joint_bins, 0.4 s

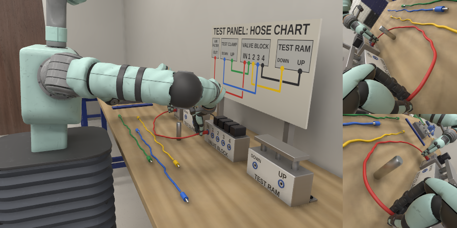R joints 79 52 -77 90 124 -55 -34, 508 -85 48, 10 0 -100, 0 100 0, 3, tips 12 31 105, 18 45 106, 5 48 105. L joints 40 35 0 84 119 -129 -24, 508 263 49, 10 0 -100, 0 100 0, 2, tips 13 -31 105, 19 -45 106, 8 -47 105. Torso joints 260. Base. Camera 71 -1006 411, 32 91 -27, 94 -33 0

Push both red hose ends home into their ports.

129 120 132 109 137 119 119 0 128 128 128 128 128 128 128 128 128 139 125 127 110 122 129 119 0 128 128 128 128 129 127 128 128 128 128 128 128 128
